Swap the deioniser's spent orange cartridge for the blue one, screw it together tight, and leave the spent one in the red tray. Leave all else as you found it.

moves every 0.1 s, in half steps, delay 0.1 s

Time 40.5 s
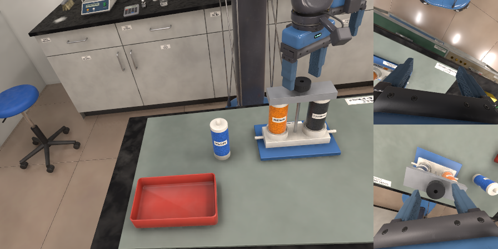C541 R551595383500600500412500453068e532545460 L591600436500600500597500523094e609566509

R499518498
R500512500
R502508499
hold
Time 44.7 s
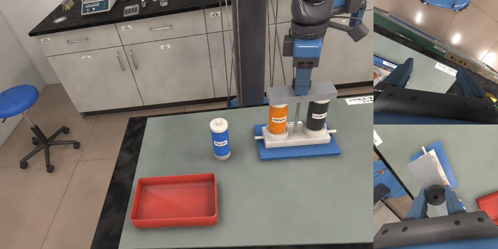C541 R551598382500600500472500404039e532545460 L591600436500600500597500523094e609566509

R497498499500464500500
R497498499500464500500
R497498499500464500500
R497498499500464500500
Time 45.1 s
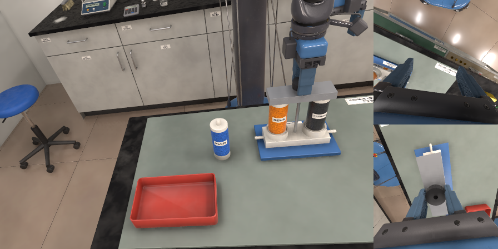C541 R551598382500600500499500400039e532544460 L591600436500600500597500523094e609566509

R497498499500464500500
R497498499500464500500
R497498499500464500500
R497498499500464500500
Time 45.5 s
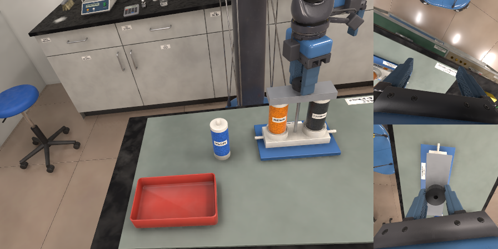C541 R551598382500600500527500404039e532544460 L591600436500600500597500523094e609566509

R497498499500464500500
R497498499500464500500
R497498499500464500500
R497498499500464500500
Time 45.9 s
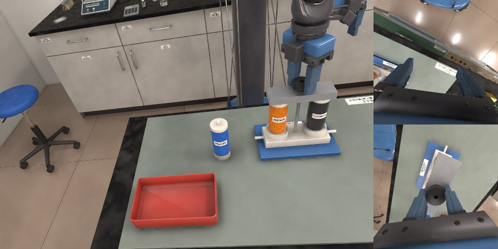C541 R551598382500600500552500415039e532544460 L591600436500600500597500523094e609566509

R497498499500464500500
R497498499498462501500
R497498499498462501500
R497498499500464500500
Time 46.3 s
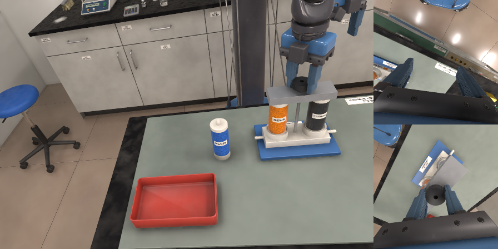C541 R551598382500600500574500433039e532544460 L591600436500600500597500523094e609566509

R497498499500464500500
R497498499500464500500
R497498499500464500500
R497498499500464500500
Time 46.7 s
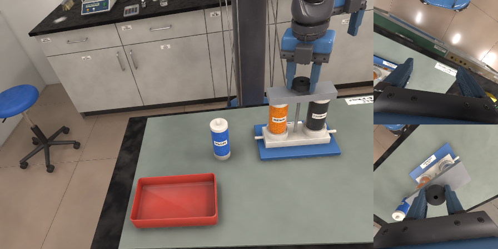C541 R551598382500600500590500456039e532544460 L591600436500600500597500523094e609566509

R497498499500464500500
R497498499500464500500
R497498499500464500500
R499498498500464500500
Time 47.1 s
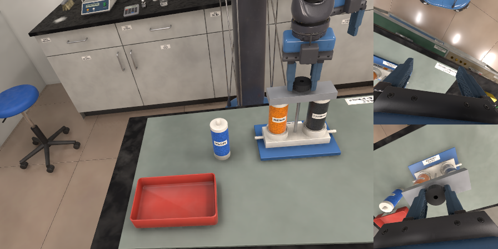C541 R551598382500600500598500482039e532544460 L591600436500600500597500523094e609566509

R499498498500464500500
R497498499500464500500
R497498499500464500500
R497498499500464500500
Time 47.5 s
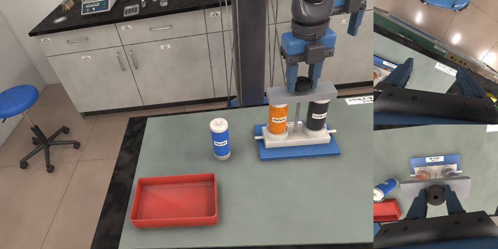C541 R551598382500600500600500510039e532544460 L591600436500600500597500523094e609566509

R497498499500464500500
R497496499500464500500
R497496499500468500500
R497496499500474500500
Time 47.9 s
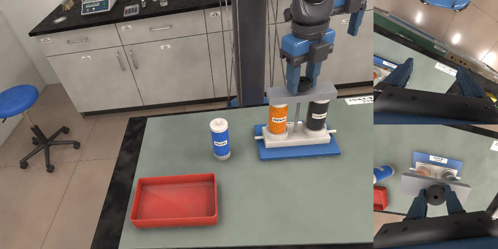C541 R551598382500600500593500537039e532544460 L591600436500600500597500523094e609566509

R499496498500480500500
R499496498500486500500
hold
hold
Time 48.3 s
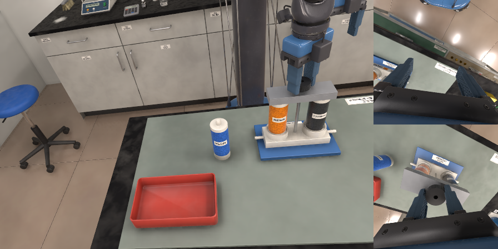C541 R551598382500600500586500551039e532544460 L591600436500600500597500523094e609566509

R500496500500488500500
R500496500500474500500
R500496500500460500500
R500496500500448500500
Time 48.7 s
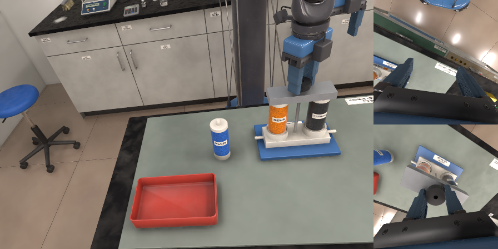C541 R551598382500600500580500560039e532544460 L591600436500600500597500523094e609566509

R500496500500432500500
R500496500500420500500
R500496500500416500500
R500496500500416500500
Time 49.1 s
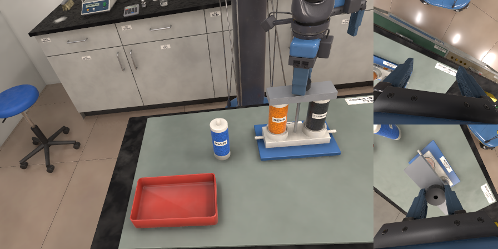C541 R551598382500600500541500591039e532545460 L591600436500600500597500523094e609566509

R500496500500414500500
R500496500500414500500
R500496500500416500500
R500496500500416500500
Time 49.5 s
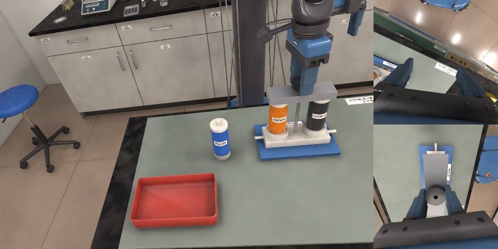C541 R551598382500600500477500597039e532545460 L591600436500600500597500523094e609566509

R500496500500414500500
R500496500500414500500
R500496500500416500500
R500496500500416500500
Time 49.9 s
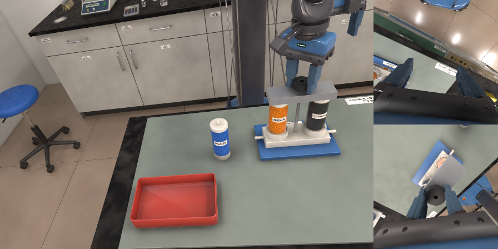C541 R551598382500600500423500564039e532545460 L591600436500600500597500523094e609566509

R500496500500426500500
R500496500500440500500
R500496500500456500500
R500496500500468500500
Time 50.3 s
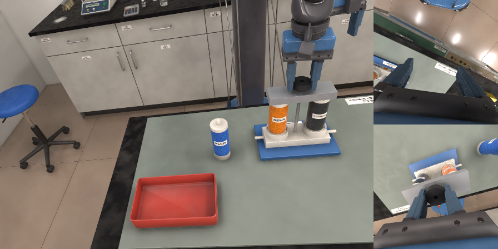C541 R551598382500600500401500513039e532545460 L591600436500600500597500523094e609566509

R500496500500482500500
hold
hold
R500496500500500500518
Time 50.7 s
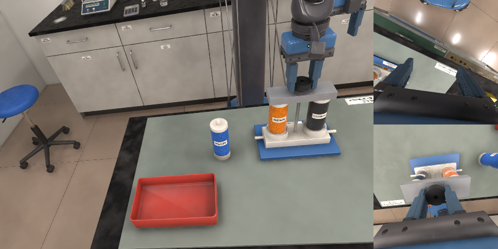C541 R551598382500600500400500498039e532545460 L591600436500600500597500523094e609566509

hold
hold
R499500503
hold
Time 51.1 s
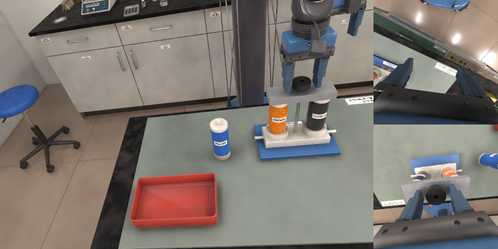C541 R551597382500600499400500497057e532544460 L591600436500600500597500523094e609566509

hold
hold
R501500502500516500500
R501502502500532500500
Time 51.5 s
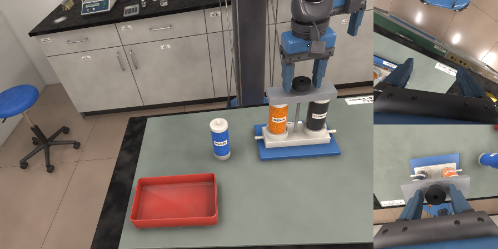C541 R551598382500600500400500499057e532545460 L591600436500600500597500523094e609566509

R500502500500548500500
R500500500500562500500
R500498500500580500500
R500500500500594500500
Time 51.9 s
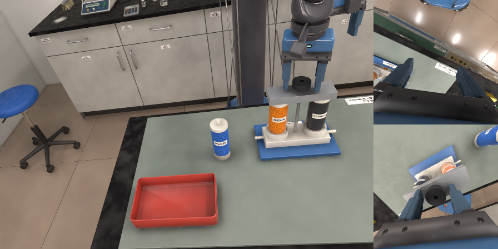C541 R551598382500600500408500540057e532545460 L591600436500600500597500523094e609566509

R500500500500600500500
R501498502500602500500
R501498502500600500500
R498500501500602500500
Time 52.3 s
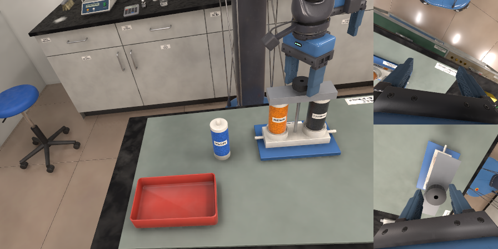C541 R551598382500600500462500592057e532545460 L591600436500600500597500523094e609566509

R500500500500602500500
R500498500500600500500
R500498500500600500500
R500500500500602500500
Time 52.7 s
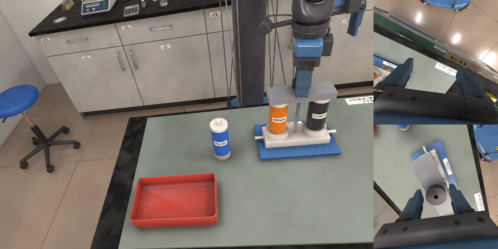C541 R551598382500600500537500593057e533544460 L591600436500600500597500523094e609566509

R500500500500602500500
R499500503499600498500
R499500503499600498500
R500500500500602500500
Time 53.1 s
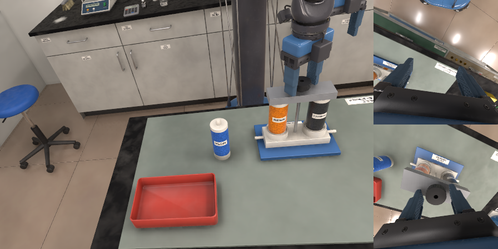C541 R551598382500600500592500540057e532545460 L591600436500600500597500523094e609566509

R502498499500602500500
R501498502500600500500
R501500502500600500500
R500500500500602500500
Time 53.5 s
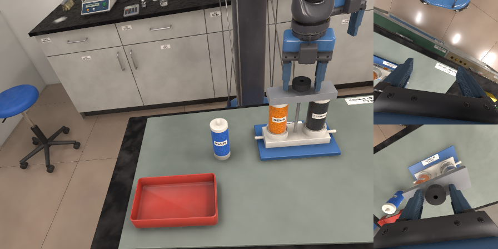C541 R551598382500600500593500464057e532544460 L591600436500600500597500523094e609566509

R500498500500602500500
R500498500499602498500
R500500500499600498500
R499500503500600500500
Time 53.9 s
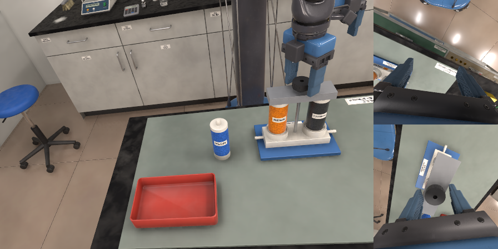C541 R551598382500600500540499409057e532544460 L591600436500600500597500523094e609566509

R501498502500602500500
R500500500500602500500
R500500500500602500500
R500498500500598500500
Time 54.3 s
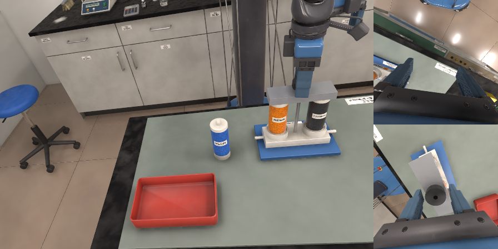C541 R551598382500600500464500407057e532544460 L591600436500600500597500523094e609566509

R501498502500586500500
R501498502500572500500
R500500500500554500500
R500500500500538500500
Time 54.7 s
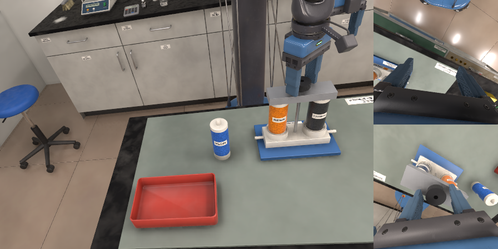C541 R551598382500600500417500444057e532544460 L591600436500600500597500523094e609566509

R498500501500520500500
hold
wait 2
R500498500500500500460
R500498500500500500460
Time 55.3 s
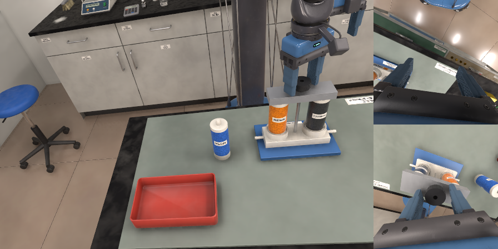C541 R551598382500600500410500456057e532544460 L591600436500600500597500523094e609566509

R501500502500500500460
R501500502
R500498500500500500460
R500498500500500500460
hold
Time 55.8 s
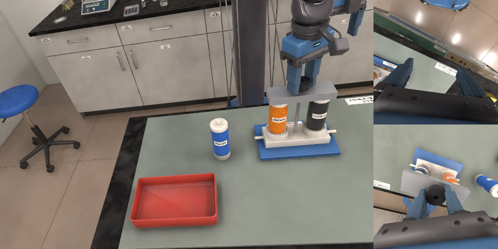C541 R551598383500600500410500456039e532544460 L591600436500600500597500523094e609566509

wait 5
R500496500
hold
hold
R500494500500486500500
R500492500500472500500
R500490500500458500500
R500490500500444500500
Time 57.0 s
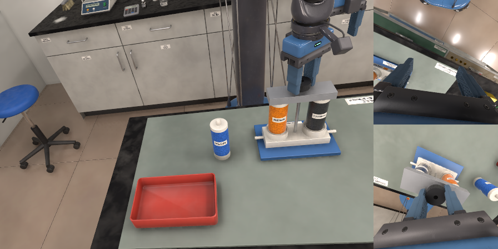C541 R551598382500600500416500446039e532545460 L591600435500600500597500523094e609566509

R500490500500428500500
R500490500500416500500
R500490500500412500500
R500492500500412500500
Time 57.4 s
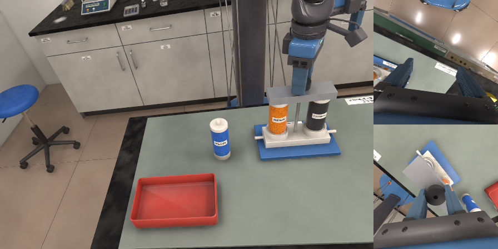C541 R551598382500600500454500411039e532545460 L591600435500600500597500523094e609566509

R500492500500410500500
R500492500500410500500
R500492500500410500500
R500492500500412500500
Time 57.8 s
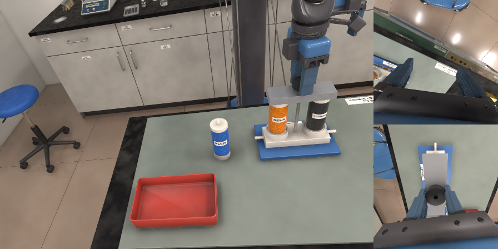C541 R551598382500600500521500402039e532545460 L591600435500600500597500523094e609566509

R500492500500412500500
R500492500500410500500
R500492500500410500500
R500492500500410500500
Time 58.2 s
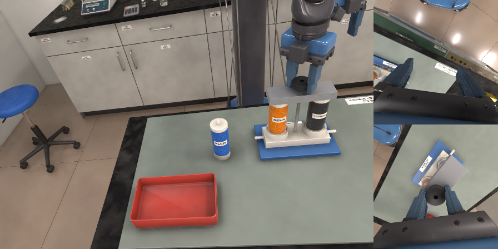C541 R551598382500600500578500437039e532545460 L591600435500600500597500523094e609566509

R500492500500410500500
R500492500500410500500
R500492500500412500500
R500492500500412500500
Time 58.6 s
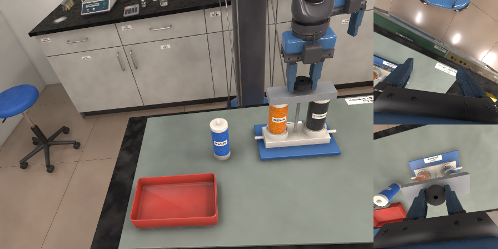C541 R551598382500600500600500502039e532545460 L591600435500600500597500523094e609566509

R500492500500410500500
R500492500500410500500
R500492500500410500500
R500492500500410500500
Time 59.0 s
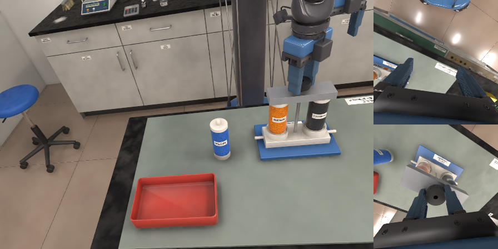C541 R551598382500600500576500564039e532545460 L591600435500600500597500523094e609566509

R500492500500412500500
R500492500500412500500
R500492500500412500500
R500492500500410500500
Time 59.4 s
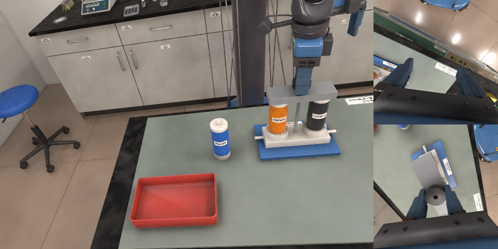C541 R551598382500600500519500598039e532545460 L591600435500600500597500523094e609566509

R500492500500410500500
R500492500500410500500
R498492501500412500500
R498492501500412500500
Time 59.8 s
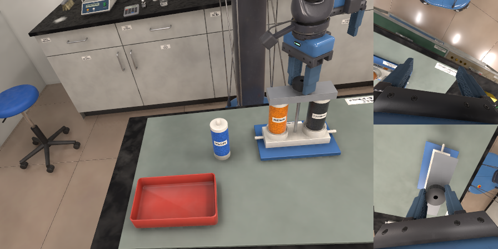C541 R551598383500600500452500588039e532545460 L591600435500600500597500523094e609566509

R500492500500410500500
R500492500500412500500
R500494500500424500500
R500494500500438500500
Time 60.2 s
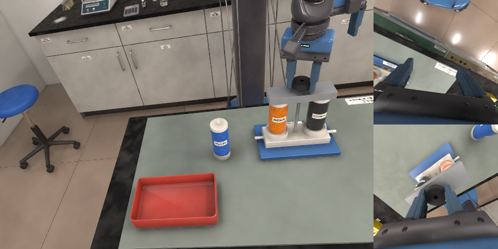C541 R551598383500600500407500538039e532545460 L591600436500600500597500523094e609566509

R500494500500452500500
R500494500500466500500
R500494500500482500500
hold
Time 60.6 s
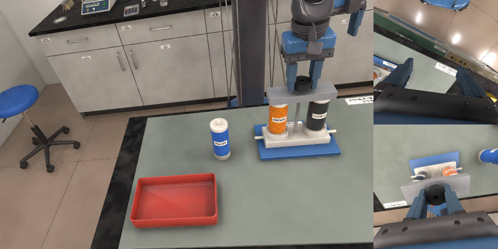C541 R551598383500600500400500500039e532545460 L591600436500600500597500523094e609566509

hold
R500494500500500500518
hold
hold
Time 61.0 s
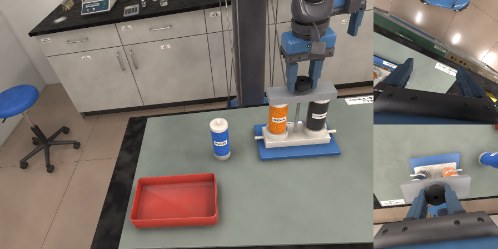C541 R551598383500600500400500497039e532545460 L591600436500600500597500523094e609566509

hold
R498496501500502500500
R499502503
hold
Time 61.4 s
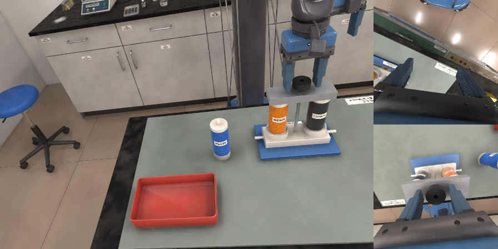C541 R551597382500600500400500498057e532544460 L591600436500600500597500523094e609566509

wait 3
R499500503
R500500504
R501500502
hold
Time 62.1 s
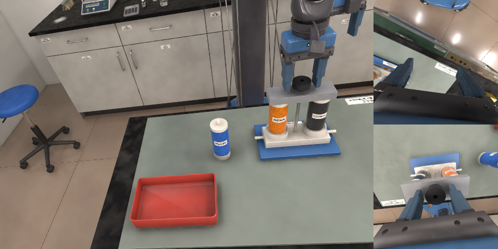C541 R551597383500600500400500498057e532545460 L591600436500600500597500523094e609566509

hold
hold
R500500500500514500500
R499500503500532500500
